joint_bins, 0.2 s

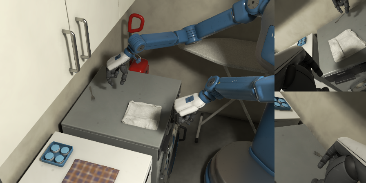R joints 22 46 -13 94 29 -73 34, 776 -544 966, 0 1 -100, 93 -36 0, 19, tips 21 38 177, 21 95 178, 9 62 105, -14 57 94, -30 55 85. L joints 101 17 -128 115 36 -47 98, 626 -80 989, 1 -2 -100, -86 52 -2, 20, tips 22 -37 176, 22 -96 178, 9 -62 105, -14 -57 93, -30 -55 85. Torso joints 525. Camera 1300 740 2044, -35 -68 -64, -89 46 0

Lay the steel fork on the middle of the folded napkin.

130 128 127 126 129 128 126 35 128 128 128 128 128 128 128 128 128 128 128 128 128 128 128 129 131 128 135 128 121 131 38 128 128 128 128 128 128 128 128 128 128 128 128 128 128 128 128
